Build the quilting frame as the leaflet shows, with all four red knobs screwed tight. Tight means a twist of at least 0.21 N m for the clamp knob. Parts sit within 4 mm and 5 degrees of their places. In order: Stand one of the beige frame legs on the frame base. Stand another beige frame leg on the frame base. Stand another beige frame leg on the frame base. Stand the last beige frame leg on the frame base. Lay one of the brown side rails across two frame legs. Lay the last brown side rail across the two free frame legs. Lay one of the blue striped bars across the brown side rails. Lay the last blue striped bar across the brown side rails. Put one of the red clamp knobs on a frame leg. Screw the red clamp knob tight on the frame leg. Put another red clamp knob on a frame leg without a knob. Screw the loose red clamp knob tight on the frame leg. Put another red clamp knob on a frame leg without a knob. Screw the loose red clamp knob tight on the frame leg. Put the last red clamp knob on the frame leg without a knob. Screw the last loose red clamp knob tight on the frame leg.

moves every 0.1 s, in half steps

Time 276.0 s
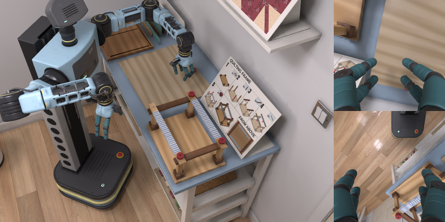C550 R449781471500600500537500593112t519434631i519566631m481566631r481434631e376726446 L529820586500600499430501572045t519530631i519470631m481470631r481530631e485767646

L546554652502410500500
L546556650502410500500
L544558648502410500500
L545558642500410498500
L540558633500412498500
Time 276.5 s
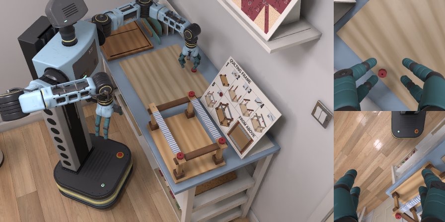C550 R449781471500600500537500593112t519434631i519566631m481566631r481434631e376726446 L539832617499600499401500513045t519530631i519470631m481470631r481530631e476769658

L537554621502418498500
L531548602502430500500
L526538579502442498500
L515524548500464498500
L506510523
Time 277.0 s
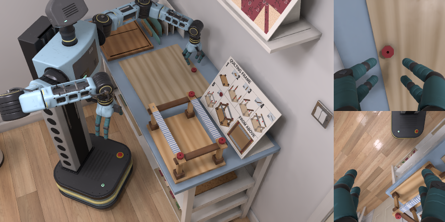C550 R449781471500600500537500593112t519434631i519566631m481566631r481434631e376726446 L545841635499600499405499470045t519530631i519470631m481470631r481530631e474772660

hold
hold
hold
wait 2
L498498498
L498498496
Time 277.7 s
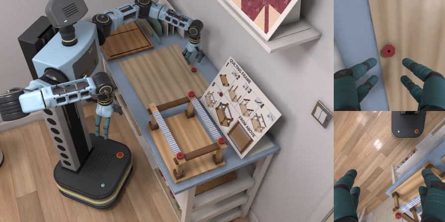C550 R449781471500600500537500593112t519434631i519566631m481566631r481434631e376726446 L545841635500600499405500469045t519530631i519470631m481470631r481530631e474772660

L499498494
hold
hold
L496498500
hold
hold
